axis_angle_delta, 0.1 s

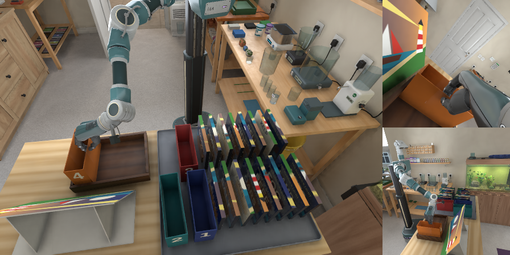R 486 -708 127, -8 -31 -95, -15 -94 32, 0, tips 14 38 123, 19 51 124, 6 50 124, -10 43 56, -22 42 51. Base. Camera 1035 -528 757, -60 27 -76, 39 92 1

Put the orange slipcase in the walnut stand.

position: -0.1 0.0 0.1; rotation: -0.93 0.34 -0.12 0.1; thumb: 0.1 2.1 -0.8; index: 0.0 -1.4 -0.7; middle: -0.2 -1.4 -0.9; ring: 0.0 0.0 0.0; little: 0.1 -0.1 0.0
